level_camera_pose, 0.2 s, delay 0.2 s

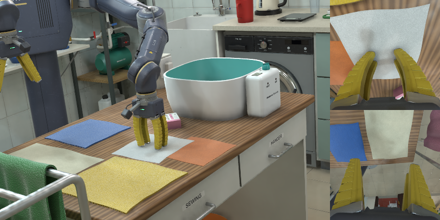R -512 398 1675, 0 100 0, -75 0 -66, 110. L -106 626 1651, 0 100 0, -80 0 60, 47. Camera 634, -3 30 95, 99 10 0
R372599669500600500425500434110 L474657663500600500420500560047

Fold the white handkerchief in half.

L473657663500600500420500560037
